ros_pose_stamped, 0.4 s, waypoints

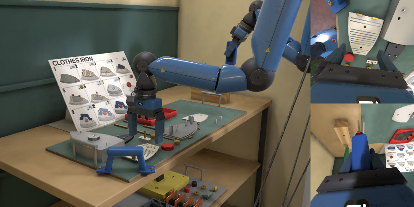R 462 -280 264, 50 8 -86, -17 99 0, 46. L 436 380 64, 0 -1 -100, 100 0 0, 94. Base. Camera -165 1154 427, 57 -78 -26, -81 -59 1
right_pose: {position: {x: 0.4624, y: -0.2797, z: 0.2643}, orientation: {x: -0.083, y: 0.962, z: 0.022, w: 0.260}}
right_gripper: {position: 0.0461}
left_pose: {position: {x: 0.4360, y: 0.3802, z: 0.0644}, orientation: {x: 0.709, y: 0.706, z: -0.001, w: 0.004}}
left_gripper: {position: 0.0940}
base: {forward: 0.0000, left: 0.0000, turn_left: 0.000}

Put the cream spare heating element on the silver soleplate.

right_pose: {position: {x: 0.4624, y: -0.2797, z: 0.2651}, orientation: {x: -0.083, y: 0.962, z: 0.021, w: 0.260}}
right_gripper: {position: 0.0361}
left_pose: {position: {x: 0.4313, y: 0.3852, z: 0.0418}, orientation: {x: 0.708, y: 0.706, z: -0.001, w: 0.001}}
